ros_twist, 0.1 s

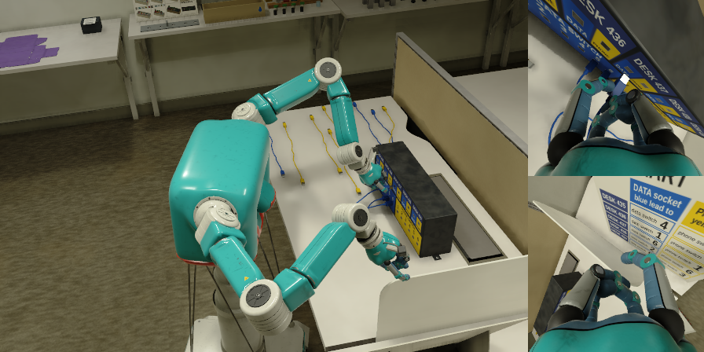R 532 -336 1025, 64 0 -77, -77 0 -64, 0, tips 0 15 98, 19 0 123, 0 -16 75, -18 0 123. L 524 259 837, 58 20 -79, 75 22 62, 0, tips 0 -16 96, 12 0 121, 0 16 72, -12 0 121. Base. Camera 368 -1323 2014, -14 80 -58, 99 13 -7

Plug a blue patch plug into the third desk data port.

right_twist: {linear: {x: 0.000, y: 0.000, z: 0.000}, angular: {x: 0.00, y: 0.00, z: 0.00}}
right_gripper: {position: 0.000}
right_thumb: {thumb_x: 0.000, thumb_y: 0.000, thumb_z: 0.000}
right_index: {index_x: 0.000, index_y: 0.000, index_z: 0.000}
right_middle: {middle_x: 0.000, middle_y: 0.000, middle_z: 0.000}
right_ring: {ring_x: 0.000, ring_y: 0.000, ring_z: 0.000}
left_twist: {linear: {x: 0.025, y: 0.012, z: -0.003}, angular: {x: 0.06, y: -0.05, z: 0.03}}
left_gripper: {position: 0.000}
left_thumb: {thumb_x: 0.000, thumb_y: 0.000, thumb_z: 0.000}
left_index: {index_x: 0.000, index_y: 0.000, index_z: 0.000}
left_middle: {middle_x: 0.000, middle_y: 0.000, middle_z: 0.000}
left_ring: {ring_x: 0.000, ring_y: 0.000, ring_z: 0.000}
cmd_vel: {linear: {x: 0.000, y: 0.000}, angular: {z: 0.00}}
